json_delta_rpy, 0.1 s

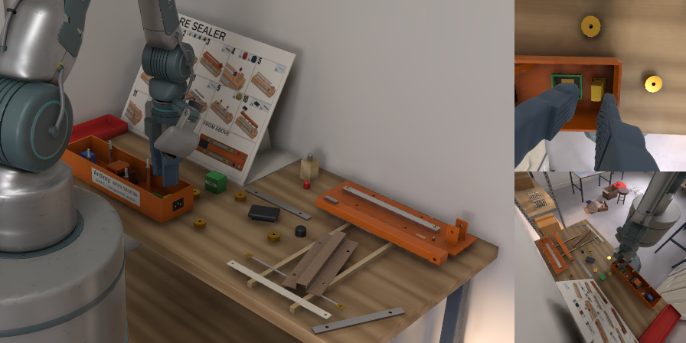R 421 188 83, 0 0 -100, -12 -99 0, 24. Base. Camera -418 -1043 895, 58 67 -47, 77 -64 4

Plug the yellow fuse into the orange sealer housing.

{"arm": {"position": {"x": -0.1, "y": -0.5, "z": -0.1}, "rotation": {"roll": 0.2, "pitch": 0.0, "yaw": -3.9}}}
